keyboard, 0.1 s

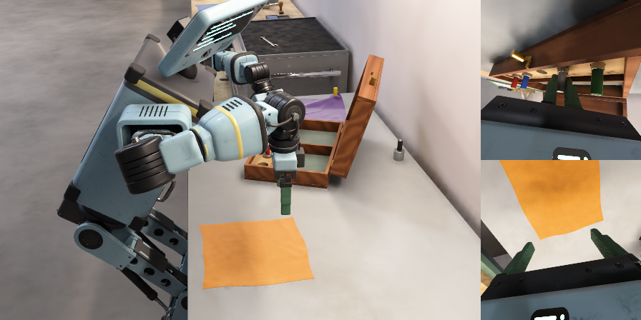R 75 631 1021, 0 100 0, -1 0 100, 110. L 109 733 1636, 35 69 -64, 88 0 48, 14. Base. Camera 794, -2 47 88, 100 4 0

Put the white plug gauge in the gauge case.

L> z21
